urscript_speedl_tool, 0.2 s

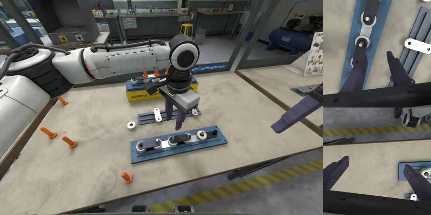R 390 252 164, 0 100 0, -100 0 0, 128. L 47 348 254, 1 100 0, -60 1 80, 45. Base. Camera 450, 0 72 69, 100 0 0

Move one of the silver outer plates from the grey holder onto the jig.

speedl(in_tool([0.000, 0.000, 0.000, 0.00, 0.00, 0.00]), a=5) # right
rq_move(0) # right
speedl(in_tool([-0.006, 0.082, 0.017, -0.02, 0.03, -0.66]), a=5) # left
rq_move(165) # left
set_base([0.000, 0.000, 0.00])
